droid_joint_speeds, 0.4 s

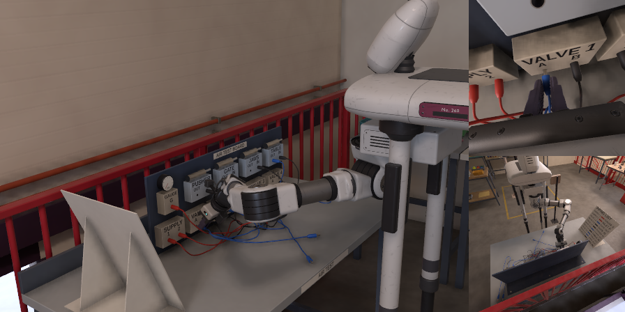R joints -70 91 103 115 129 53 -61, 811 101 64, 64 0 -77, 1 -100 0, 13. Torso joints 655. Base. Camera -361 1349 824, 61 -74 -29, -78 -62 -4

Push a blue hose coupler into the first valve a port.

[0.10, -0.02, -0.01, -0.17, -0.05, -0.03, 0.07, 1.00, 0.000, -0.002, 0.000, 0.001]
